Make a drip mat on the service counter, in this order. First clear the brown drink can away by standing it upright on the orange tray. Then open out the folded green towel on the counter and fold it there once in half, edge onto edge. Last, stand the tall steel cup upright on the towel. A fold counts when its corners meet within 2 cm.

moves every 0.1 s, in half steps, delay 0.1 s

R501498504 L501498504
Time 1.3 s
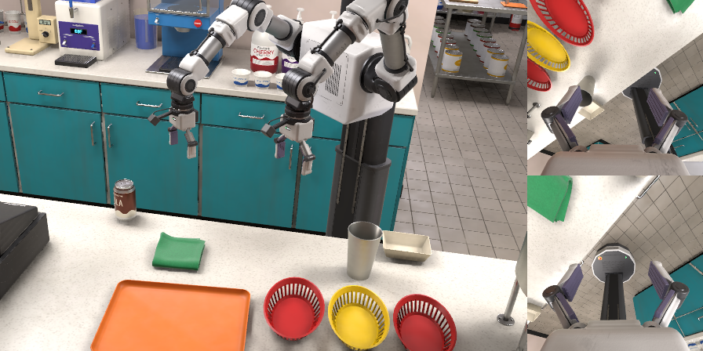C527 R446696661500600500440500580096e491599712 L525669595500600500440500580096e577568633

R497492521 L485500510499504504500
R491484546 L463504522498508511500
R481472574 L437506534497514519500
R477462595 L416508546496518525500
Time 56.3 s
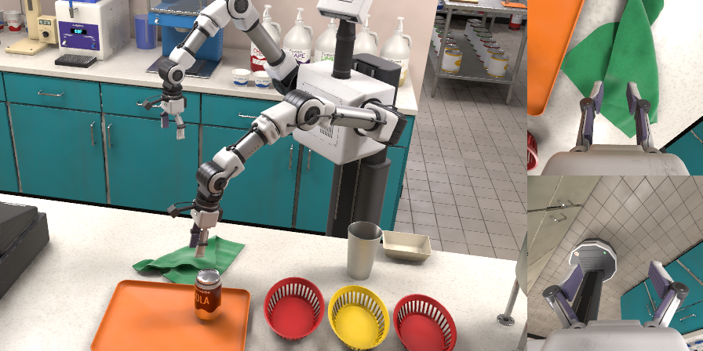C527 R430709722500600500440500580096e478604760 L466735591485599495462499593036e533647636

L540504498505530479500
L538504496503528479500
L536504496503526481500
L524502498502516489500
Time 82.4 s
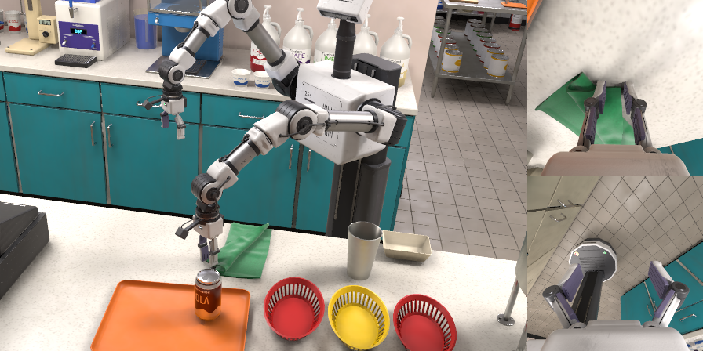C527 R430709722500600500440500580096e478604760 L472747597505600495430507572027e528655639

L504500501500500502490
L502500502500500502491
L502498502500500500492
hold
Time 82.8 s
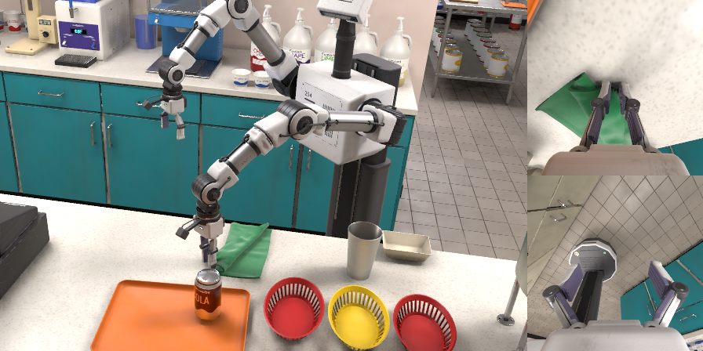C527 R430709722500600500440500580096e478604760 L472747597504600495430507572007e528655639

L502498502500500500495
hold
hold
hold
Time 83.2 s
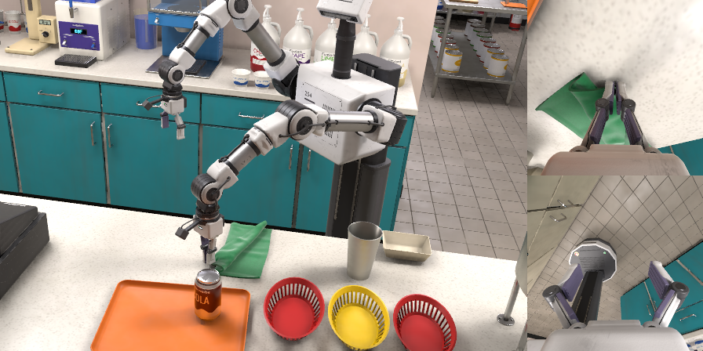C527 R430709722500600500440500580096e479604760 L472747597505600495430507572003e528655639

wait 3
L511474494503490504500
L522450486505478507500
L533436481507468509500
L543438477507464507500
L552450471505462503500
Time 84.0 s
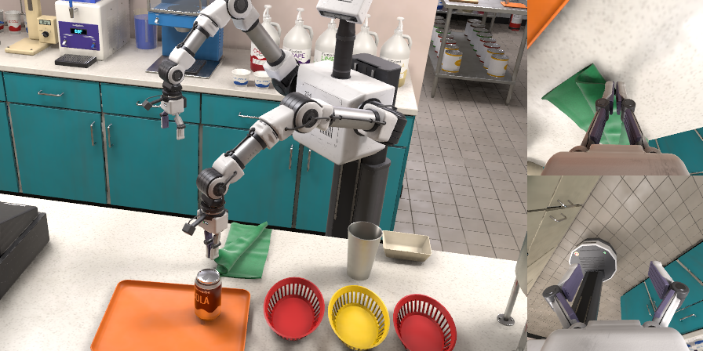C527 R430709722500600500440500580096e478604760 L477738594500600499420501559003e534644636

L560466470502460500500
L564490470502460498500
L568508469500462498500
L564526472500464500500
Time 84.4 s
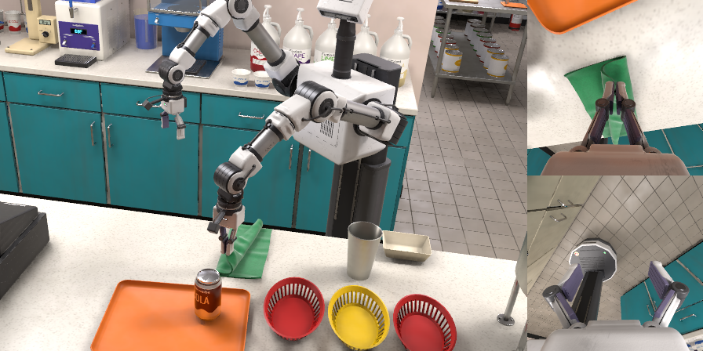C527 R430709722500600500440500580096e478604760 L489733588499600500406499535003e543637630

L557534477500468500500
L544530485500474498500
L531522491498482498500
L518512497
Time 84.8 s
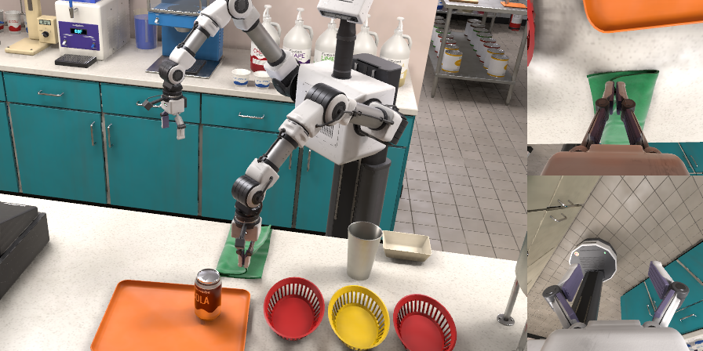C527 R430709722500600500440500580096e478604760 L499739583500600501401499515003e547638625

hold
L502498502
hold
hold
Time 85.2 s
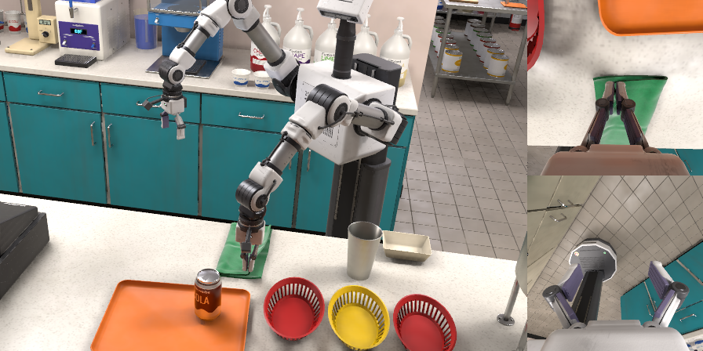C527 R430709722500600500440500580096e478604760 L500740583500600500401500513003e548638625

L504496499
L510492488
L520488475
L526492470
L526498474
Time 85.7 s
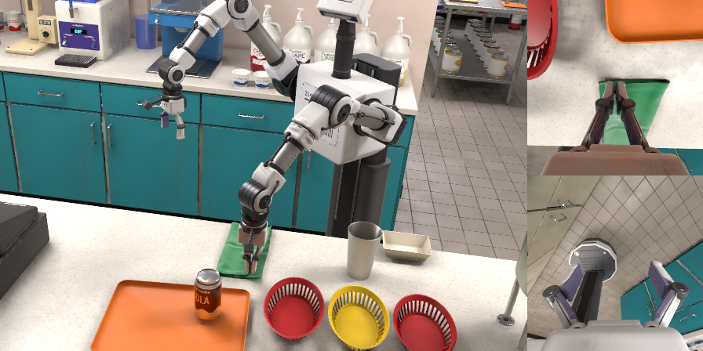C527 R430709722500600500440500580096e478604760 L503739578499600500401499513003e551638622

L523504480
L518506489
L510504496500498500500
hold
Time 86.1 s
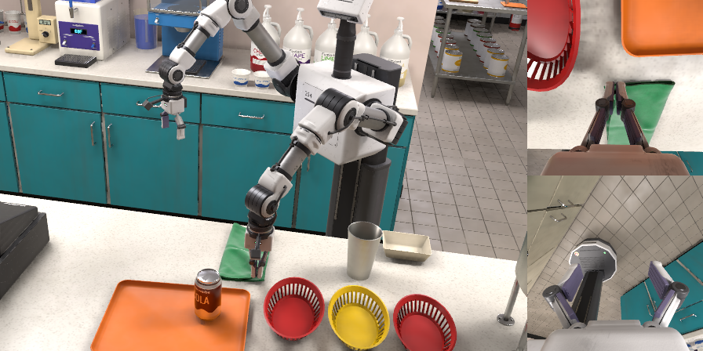C527 R430709722500600500440500580096e478604760 L507740575500600500401500513003e553639620

hold
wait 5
L509510505
L513522506
L513528504
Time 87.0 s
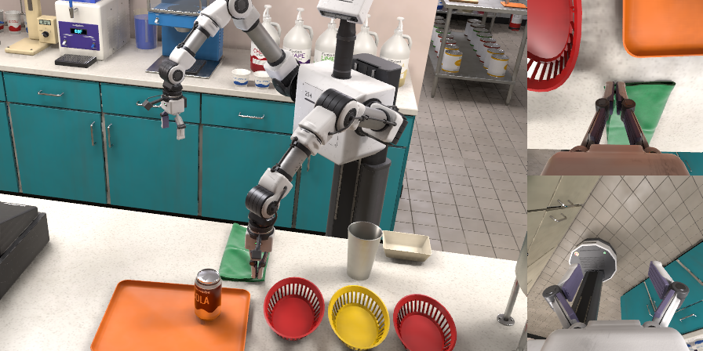C527 R430709722500600500440500580096e478604760 L508743576500600500401500513003e553639619

L508522501
L504510501
hold
hold
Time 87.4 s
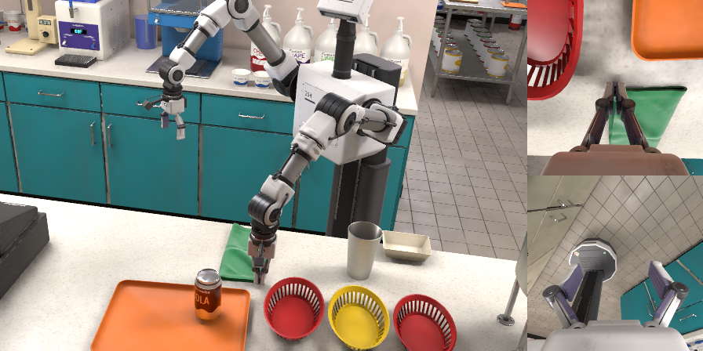C527 R430709722500600500440500580096e478604760 L508746576500600500401500513003e553641619

hold
hold
L500500502500500500527
hold
hold
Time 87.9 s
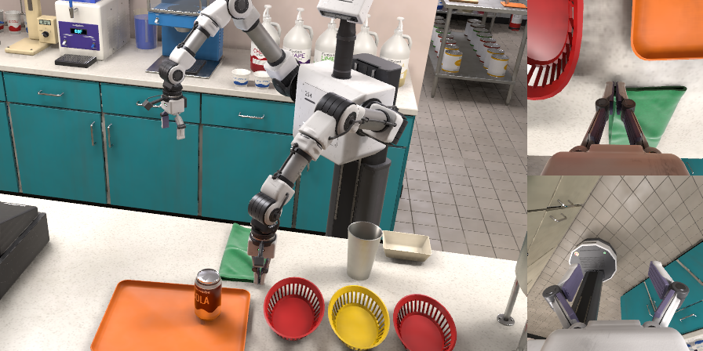C527 R430709722500600500440500580096e478604760 L508746576500600500401500513003e553641619

hold
hold
hold
hold
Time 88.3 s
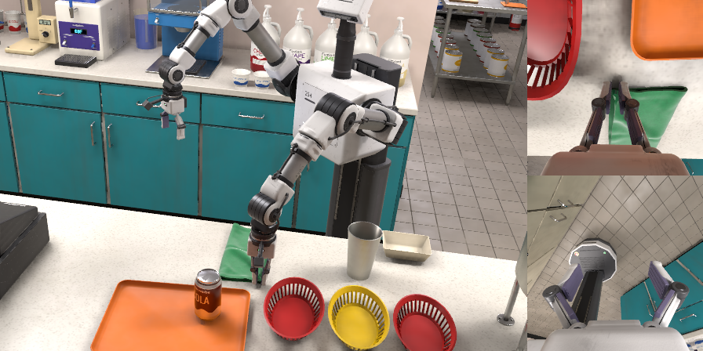C527 R430709722500600500440500580096e478604760 L508746576500600500401500513029e553641619

hold
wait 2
L502476502500504500500
L502452502500508500500
L509428503500512500500
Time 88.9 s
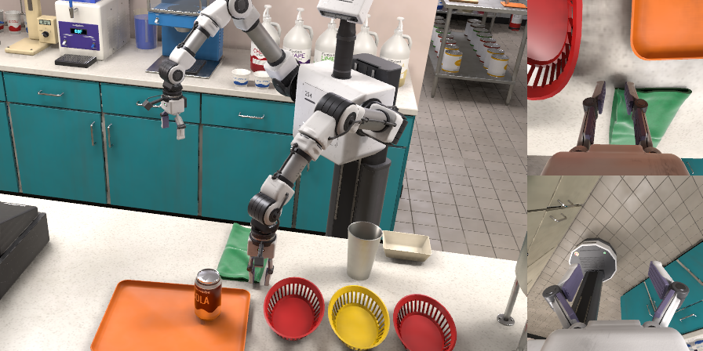C527 R430709722500600500440500580096e478604760 L508743576500600500401500514030e554638619

L519422507500514500500
L540430512500514500500
L559448515500514500500
L565466514500512500500
